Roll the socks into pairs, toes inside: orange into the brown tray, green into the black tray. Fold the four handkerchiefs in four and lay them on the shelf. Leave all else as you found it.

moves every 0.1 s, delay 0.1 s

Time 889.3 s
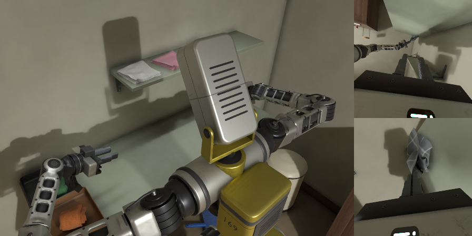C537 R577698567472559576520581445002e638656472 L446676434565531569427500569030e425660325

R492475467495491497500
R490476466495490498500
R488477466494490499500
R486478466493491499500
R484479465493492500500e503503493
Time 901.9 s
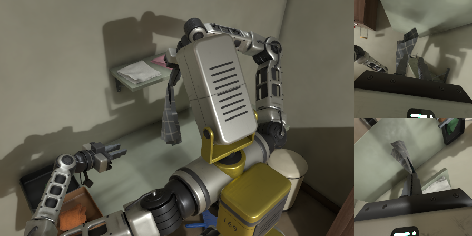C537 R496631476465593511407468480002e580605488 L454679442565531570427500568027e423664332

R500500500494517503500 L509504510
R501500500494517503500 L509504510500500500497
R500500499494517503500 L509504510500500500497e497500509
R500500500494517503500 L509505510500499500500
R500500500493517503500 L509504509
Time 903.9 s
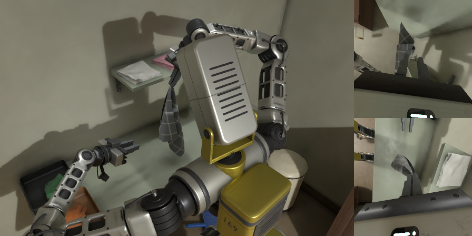C537 R496631475463592511416461538002e583603485 L462683452564531571426500567024e421667341

hold
hold
hold
hold
hold
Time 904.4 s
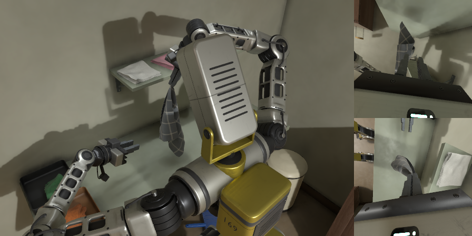C537 R496631475463592511416461539002e583602485 L462683452564531571426500567024e421667341

hold
hold
hold
hold
hold
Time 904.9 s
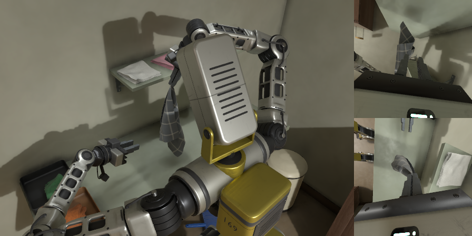C537 R496631475463592511416461539002e583602485 L462683452564531571426500567024e421667341

hold
hold
hold
hold
hold
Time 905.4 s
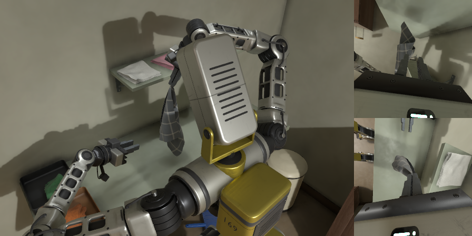C537 R496631475463592511416461539002e583602485 L462683452564531571426500567024e421667341

hold
hold
hold
hold
hold
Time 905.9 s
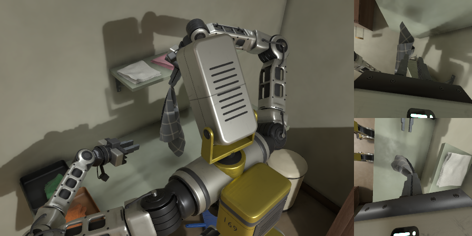C537 R496631475463592511416461539002e583602485 L462683452564531571426500567024e421667341

hold
hold
hold
hold
hold
hold
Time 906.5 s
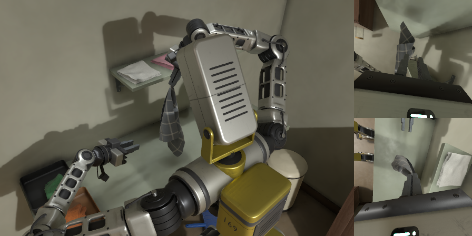C537 R496631475463592511416461539002e583602485 L462683452564531571426500567024e421667341

hold
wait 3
R499500501501502499500
R498500502502505498500
R497500502503509497500
R497500502503511497500
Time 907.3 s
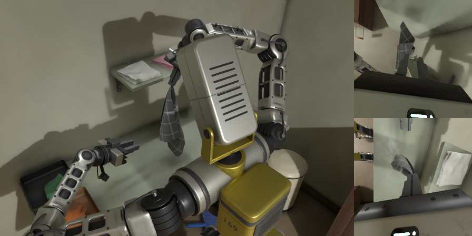C537 R495631476466593517419463544002e581600484 L462683452564531571426500567024e421667341

R496500502504512497500
R496500503504512496500
R496500503504512496500
R496500503504512496500
R496500503504512497500
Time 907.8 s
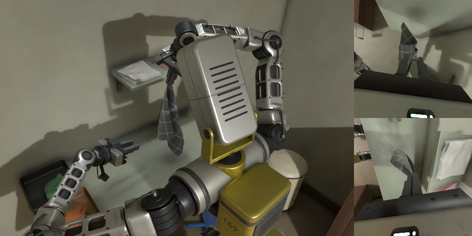C537 R493631477477593529427464558002e573595478 L462683452564531571426500567024e421667341

R496500503504512497500
R496500503504512496500e484491486
R496500503504512496500
R496500502503512496500
R496500503503512496500
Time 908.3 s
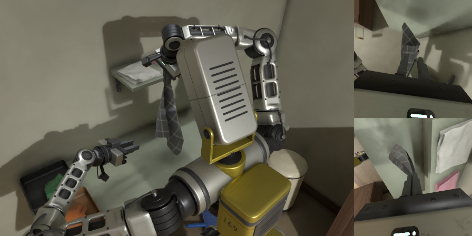C537 R490631479493591540441464572002e564591471 L462683452564531571426500567024e421666341

R496500503504512497500
R496500503504512497500
R496500503504512496500
R496500503504511496500
R497500502503509497500
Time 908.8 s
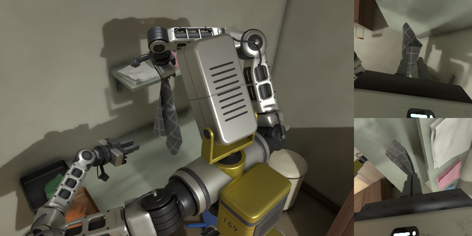C537 R488631481508589546455462581002e554590466 L462683452564531571426500567024e421666341

R498500501502506498500
R499500501501503499500
hold
R500500500
hold
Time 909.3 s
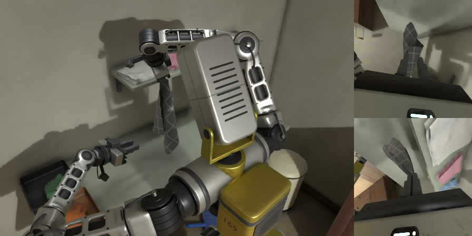C537 R488631481514587547461461583002e551591464 L462683452564531571426500567024e421666341

hold
hold
hold
hold
hold
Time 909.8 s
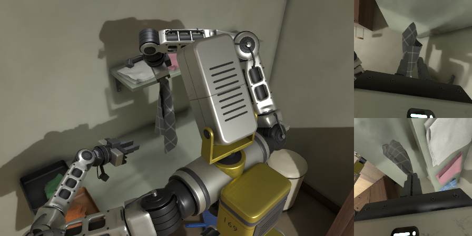C537 R488631481514587547460461583002e551591464 L462683452564531571426500567024e421667341

hold
hold
hold
hold
hold
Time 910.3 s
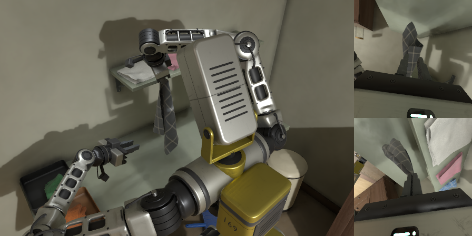C537 R488631481514587547460461583002e551591464 L462683452564531571426500567024e421667341

hold
hold
hold
hold
hold
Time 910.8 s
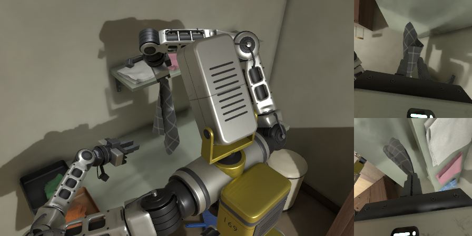C537 R488631481514587547460461583002e551591464 L462683452564531571426500567024e421667341

hold
hold
hold
hold
hold
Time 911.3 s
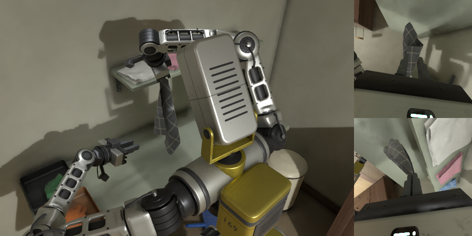C537 R488631481514587547460461583002e551591464 L462683452564531571426500567024e421667341

hold
hold
hold
hold
hold
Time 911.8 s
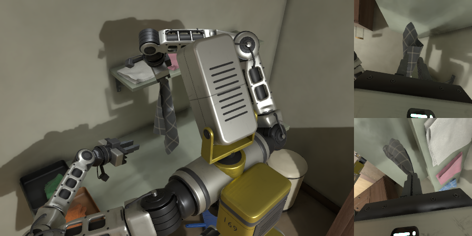C537 R488631481514587547460461583002e551591464 L462683452564531571426500567024e421667341

hold
hold
hold
hold
hold
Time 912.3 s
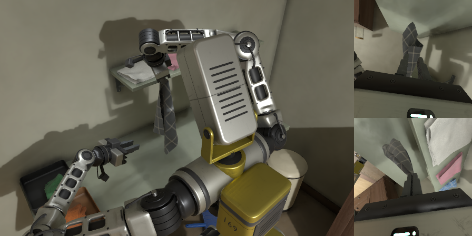C537 R488631481514587547460461583002e551591464 L462683452564531571426500567024e421667341

hold
hold
hold
hold
hold
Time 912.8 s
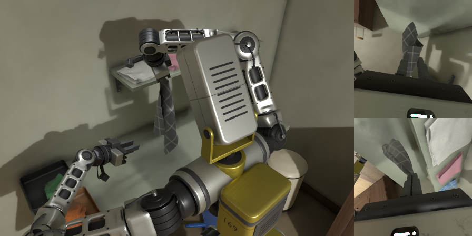C537 R488631481514587547460461583002e551591464 L462683452564531571426500567024e421667341

hold
hold
hold
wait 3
R499500501499500501500
R498500502499500503500
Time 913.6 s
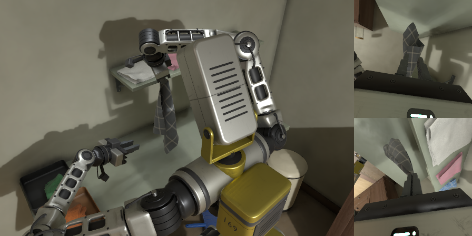C537 R487631481513588546461461584002e551591464 L462683452564531571426500567024e421667341

R497500503498500505500
R497500504498499506500
R497500505497499507500
R497500505497500507500
R496500504497499507500e508500504
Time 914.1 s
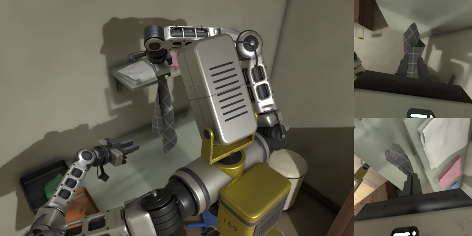C537 R486631483503591542464461585002e555591468 L462683452564531571426500567024e421667341

R496500504497499507500
R497500504498499507500
R497500505498499506500
R497500504498500505500
R497500503498500504500
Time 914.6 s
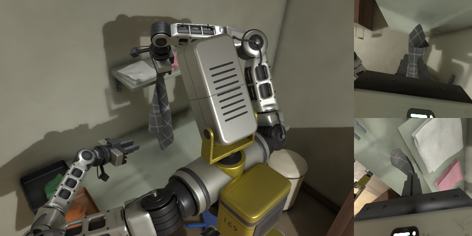C537 R484631486490592538468461587002e560592471 L462683452564531571426500567024e421667341

hold
hold
hold
hold
hold
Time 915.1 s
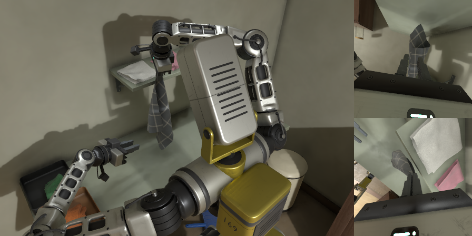C537 R483631486490592537468461587002e560592472 L462683452564531571426500567024e421667341

hold
hold
hold
hold
hold
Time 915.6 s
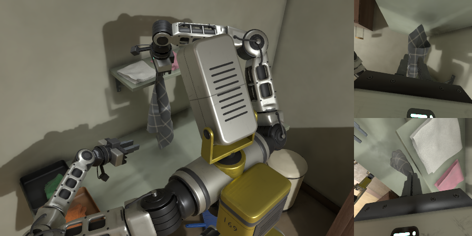C537 R483631486490592537468461587002e560592472 L462683452564531571426500567024e421667341

hold
hold
hold
hold
hold
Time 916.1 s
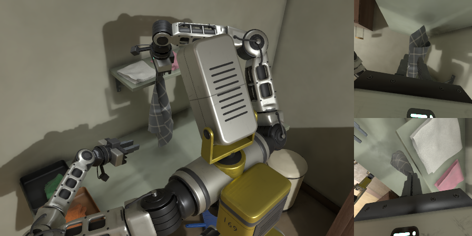C537 R483631486490592537468461587002e560592472 L462683452564531571426500567024e421667341

hold
hold
hold
hold
hold
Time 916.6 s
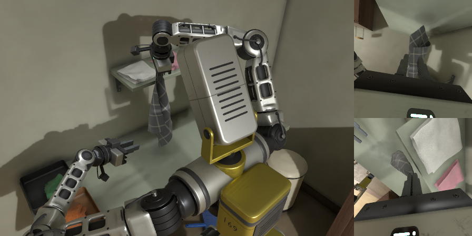C537 R483631486490592537468461587002e560592472 L462683452564531571426500567024e421667341

hold
hold
R500500500498499500500
R500500499496499499500
R501500499493498498500
R501500499492498498500
